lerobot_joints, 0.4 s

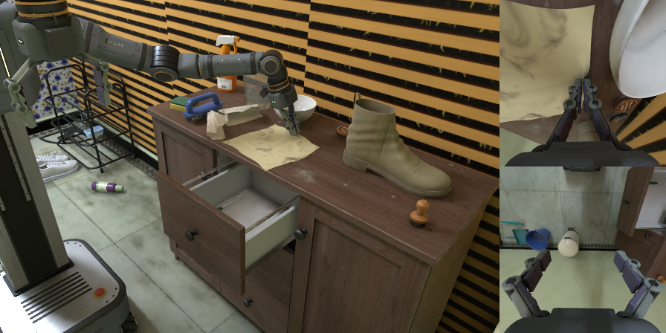R joints 109 -22 7 8 -114 24, 607 19 557, 0 0 -100, 0 100 0, 106. L joints 37 56 44 42 -76 -40, 508 723 249, 28 20 -94, 3 97 22, 2. Torso joints 619. Camera 1207 -181 813, -60 60 -53, 71 71 0
{"right_j1.pos": 108.8, "right_j2.pos": -22.0, "right_j3.pos": 6.8, "right_j4.pos": 7.6, "right_j5.pos": -114.0, "right_j6.pos": 24.1, "right_grip.pos": 100, "left_j1.pos": 37.2, "left_j2.pos": 56.4, "left_j3.pos": 44.4, "left_j4.pos": 42.2, "left_j5.pos": -75.7, "left_j6.pos": -40.4, "left_grip.pos": 2, "t1.pos": 619.3}

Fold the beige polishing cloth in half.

{"right_j1.pos": 108.7, "right_j2.pos": -22.0, "right_j3.pos": 6.9, "right_j4.pos": 7.6, "right_j5.pos": -114.1, "right_j6.pos": 24.1, "right_grip.pos": 100, "left_j1.pos": 14.5, "left_j2.pos": 65.1, "left_j3.pos": 70.7, "left_j4.pos": 49.3, "left_j5.pos": -72.7, "left_j6.pos": -23.9, "left_grip.pos": 2, "t1.pos": 619.4}
